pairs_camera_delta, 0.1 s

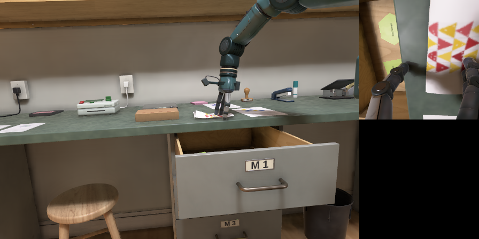R 153 -21 784, -12 99 7, -6 -8 99, 74, tips 0 -22 128, 10 66 122, -10 67 121. Camera 336, -5 -98 -18

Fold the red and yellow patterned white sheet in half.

position x=-1 y=+1 z=+1 rotation rx=-0.4 ry=+1.4 rz=-7.4 grip=-1 thumb thumb_x=+0 thumb_y=+0 thumb_z=+0 index index_x=+0 index_y=+0 index_z=+0 middle middle_x=+0 middle_y=-2 middle_z=+1
